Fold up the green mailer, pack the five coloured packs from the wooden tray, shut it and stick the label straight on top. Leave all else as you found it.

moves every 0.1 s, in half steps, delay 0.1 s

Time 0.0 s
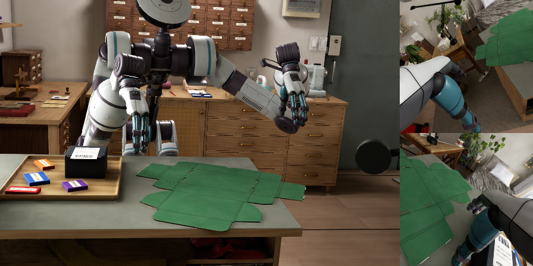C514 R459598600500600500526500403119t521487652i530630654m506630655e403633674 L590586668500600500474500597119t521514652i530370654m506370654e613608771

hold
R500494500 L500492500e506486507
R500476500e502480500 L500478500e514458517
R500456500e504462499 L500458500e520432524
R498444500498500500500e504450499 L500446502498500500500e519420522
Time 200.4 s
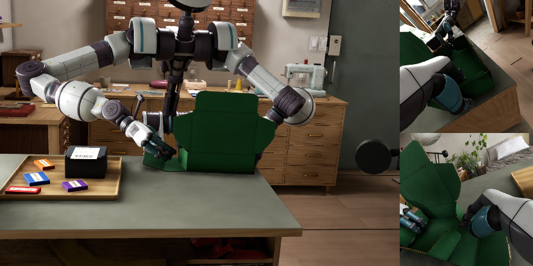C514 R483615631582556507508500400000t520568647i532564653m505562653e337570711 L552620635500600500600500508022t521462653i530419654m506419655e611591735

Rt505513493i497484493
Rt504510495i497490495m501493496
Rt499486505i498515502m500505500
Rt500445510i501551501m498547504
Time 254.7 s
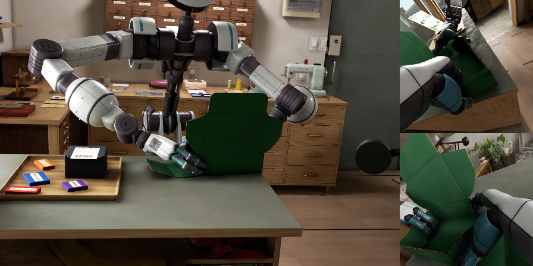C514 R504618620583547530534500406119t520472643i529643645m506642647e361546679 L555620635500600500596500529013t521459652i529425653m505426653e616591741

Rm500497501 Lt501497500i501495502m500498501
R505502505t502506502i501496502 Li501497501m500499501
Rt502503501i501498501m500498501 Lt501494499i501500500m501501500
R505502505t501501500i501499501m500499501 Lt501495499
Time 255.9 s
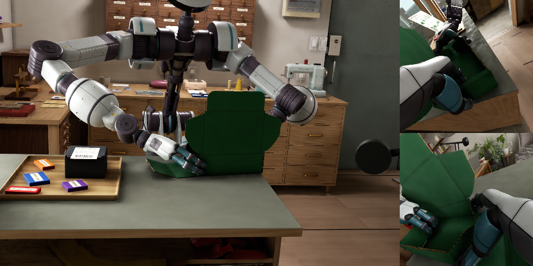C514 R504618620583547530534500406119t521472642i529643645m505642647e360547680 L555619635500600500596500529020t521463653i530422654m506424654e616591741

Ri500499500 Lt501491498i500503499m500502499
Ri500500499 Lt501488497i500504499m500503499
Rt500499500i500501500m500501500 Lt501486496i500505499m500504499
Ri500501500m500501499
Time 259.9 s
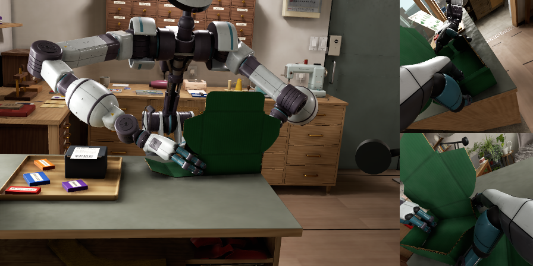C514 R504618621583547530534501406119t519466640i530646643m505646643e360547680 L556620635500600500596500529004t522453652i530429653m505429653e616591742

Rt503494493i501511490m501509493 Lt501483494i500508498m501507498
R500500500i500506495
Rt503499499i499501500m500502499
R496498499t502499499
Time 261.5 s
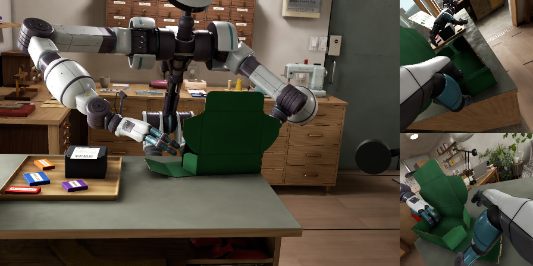C514 R479603625575555535549488414119t522461634i530655636m506655636e347525690 L555620635500600500596500529004t522454652i530429653m506429654e616591742

R483444534481476506500e479474525
R487454527485480505500e483480518
R494464520489486504500e487488515
R499480513494490501500
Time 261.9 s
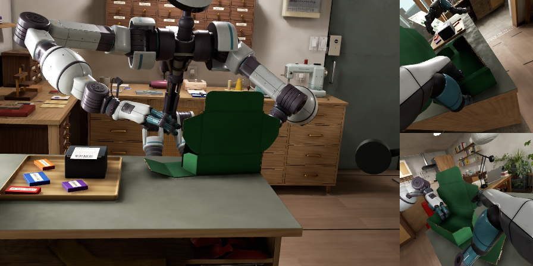C514 R476593631568562538560480423119t522461634i530655636m506655636e343521695 L555620635500600500596500529004t522454652i530429653m506429654e616591741

hold
R500498500500498500500
hold
R500500500
Rt500500501i500499501 Lm500507496
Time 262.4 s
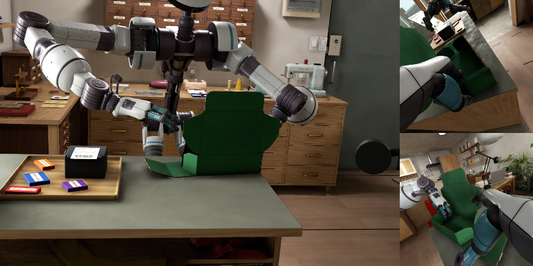C514 R476592631567563539562480424119t522461634i530655636m506655636e343521695 L555620635500600500596500529004t522454652i530429653m506429654e616591741

Rt500505506i500494507m500496504
Rt501512512i500486513m500489510
Rt499520514i500479515m500481514
Rt499519511m500479514
Rt501514506i500487506m500486508
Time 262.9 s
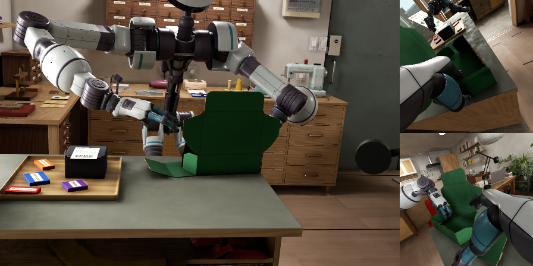C514 R476592631567563539562480424119t522476647i529639650m506642648e343521695 L555620635500600500596500529004t522454652i530429653m506429654e616591741

Rt502507503m500492504
Rt500503501
hold
Rt499500500
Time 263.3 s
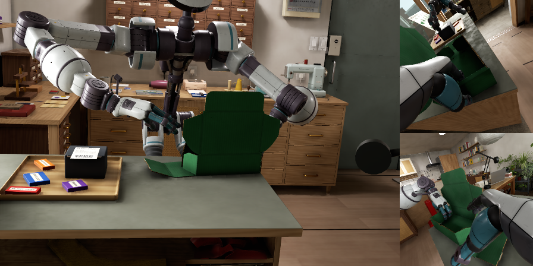C514 R476592631567563539562480424119t522487652i529630653m506630654e343521695 L555620635500600500596500529004t522454652i530429653m506429654e616591741

R505498503496500501500t500508501i500493501m500496500 L500500498500502500500
R512496510490498502500t500510501i500492501m500495500 L497498495500506500500
R522494518484496503500t500509501i500493501m500495500e496506501 L494498489500512500500
R532490524478494505500t499507500i500495500m500494500e498506498 L491498486500518500500
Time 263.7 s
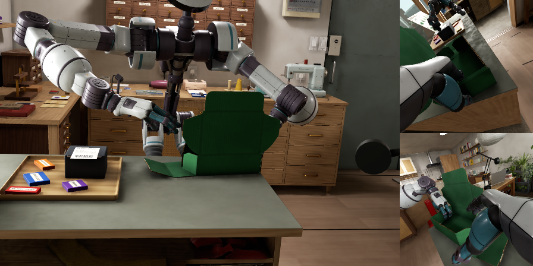C514 R477592632566565536563477426109t522495653i529622655m506626654e343521696 L555619635500600500596500526004t522454652i530429653m506429654e615591739

R539488528473494506500t500506500i500495500m500495500e500498500 L490500484500520500500
R544484533469492507500t500506500m500495500e507490494 L490498484500518500500
R547488537467492509500t500507500i501495500m500495500e509488492 L492502490500514498500
R548488535467492509500t500507500i501495500m500495500e512482489 L494502493500510498500
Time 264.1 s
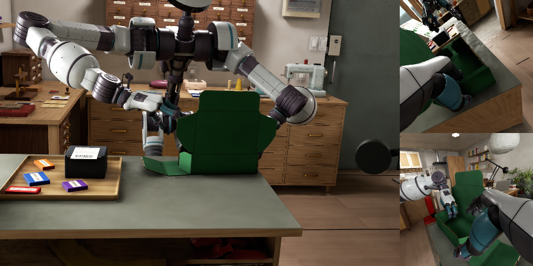C514 R485590638562574526568466435096t522502653i529617655m506620654e344520695 L553620631499600501599501514004t522453652i530429653m506430653e611589734

R548490535467492507500t500506500i500495500m500495500e515478486 L497500495500506500500
R546490535467492507500t500505500i500495500m500495500e521478483
R546490533467492507500t500505500i500495500m500495500
R546490533469490507500t500505500i500495500m500495500
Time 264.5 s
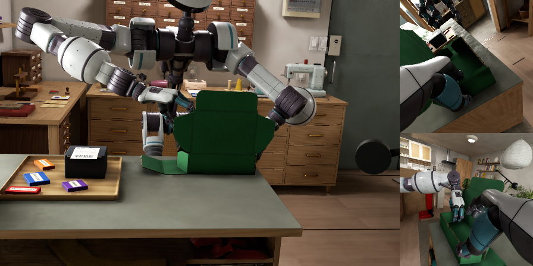C514 R495588645556582510574456448082t522509653i530610655m506614654e348515691 L552620631499600501599501510004t522453652i530429653m506430653e610589732

R551496530469488507500t500504500i500495500m500495500
R562496523471486506500t500504500i500495500m500495500
R571504515475482505500t500504500i500495500m500495500
R579516507480476504500i500495500m500495500
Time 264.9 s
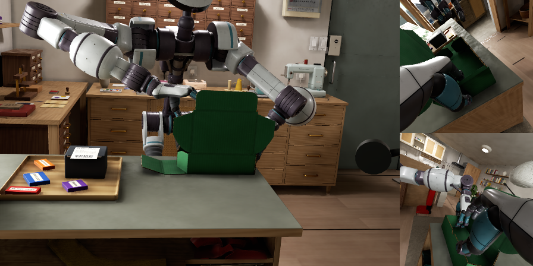C514 R506587649552586497580451465071t522514653i530604655m506608654e357511684 L552620631499600501599500510004t522453652i530429653m506430653e610589732

R581526497484474503500t500503500i500495500m500495500
R581528489488472501500t500503500i500495500m500495500
R579528487490474500500t500503500i500495500m500495500
R573530488492474500500t500503500i500495500m500495500
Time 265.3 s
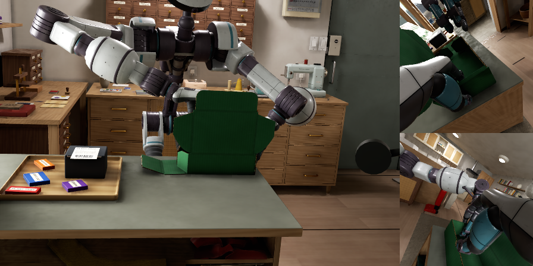C514 R523592649550586497586450486062t522518653i530598655m506602654e371519672 L553620631499600501599500510004t522453652i530429653m506430653e610589732

R563524490494478499500t500503500i500495500m500495500
R545520492496484499500t500503500i500495500m500495500
R528510496496492499500t500503500i500495500m500495500
Rt500503500i500495500m500495500
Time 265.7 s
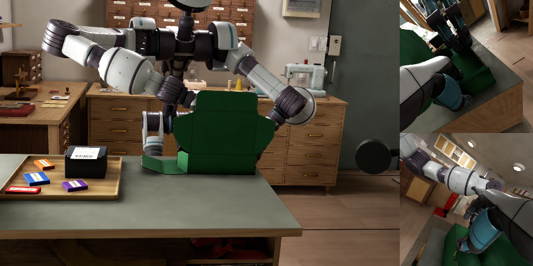C514 R535597647550587501587450501052t522521653i530592655m506596654e381528667 L553620630499600501599501510004t522453652i530429653m506430653e610589732

R502498502500500500500t500503500i500495500m500495500
Rt500504500i500495500m499495500
Ri500495500m499495500
Rt500504500i500495500m500495500
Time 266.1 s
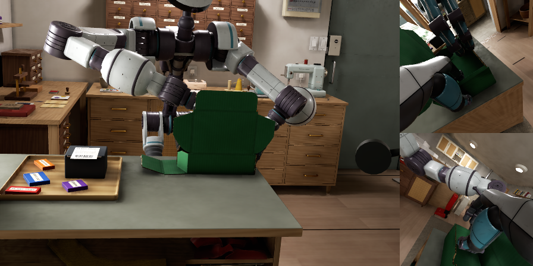C514 R535597647550587501587450501042t522525653i530586655m506589654e381527667 L552620631499600500599501510004t522453652i530429653m506430653e610589732

Rt500504500i500495500m500495500
R500500500t500504500i500495500m500495500 L502500500
Rt500504500i500495500m500495500
Rt500504500i500495500m500495500
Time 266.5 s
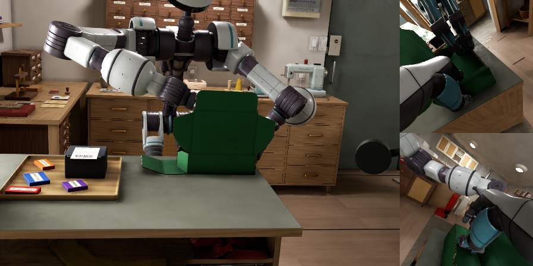C514 R535597647550587501587450501032t522529653i530580655m506583654e381527667 L553620630499600501599501510004t522453652i530429653m506430653e610589732

Rt500504500i500495500m500495500
Rt500504500i500495500m500495500
Rt500504500i500494500m500495500
Rt499504500m500495500
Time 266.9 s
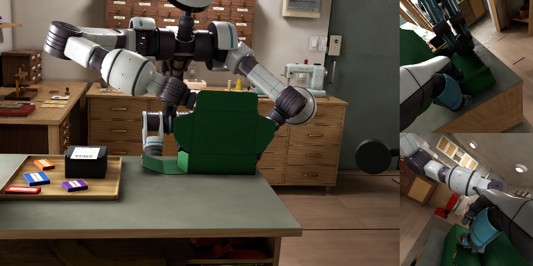C514 R535597647550587501587450501021t522534653i530574655m506577654e381527667 L553620630499600501599501510004t522453652i530429653m506430653e610589732

Rt499505500m500495500
Rt500505500m500495500
Rt500505500m500497500
Rt500505500
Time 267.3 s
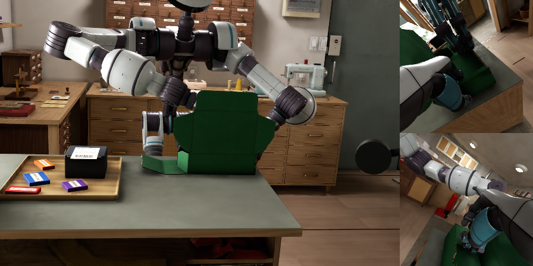C514 R535597647550587501587450501011t521539653i530570655m506571654e381527667 L553620630499600501599501510004t522453652i530429653m506430653e610589732

Rt500505500 Lt501484494i499509496
R503508495500498500500t500501500 L500502500
R509520486500494500500t500504499i500497499m500498500 L500508500
R512534481500492500500t500501500i501500500m500499500 L500510500
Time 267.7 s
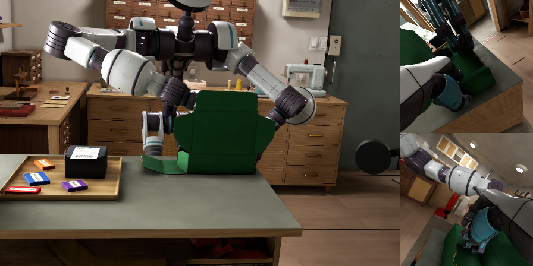C514 R536598646550587501587450502006t522544653i530570655m506570654e382530666 L553620631499600500599501510004t522453652i529429653m506430653e610589732

R514540481500494500500t500503499i500498499 L500510500
R511542485t500501500i500502500m500501500
R509542492500498500500
R504536501t500500501
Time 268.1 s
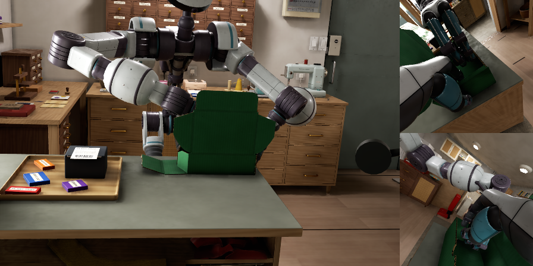C514 R538606643550587503587450505003t522546653i530569654m506570654e386538665 L553620631499600500599501510003t522453652i529429653m506430653e610589732

R501526506
R498514511
R499504513
R498500511
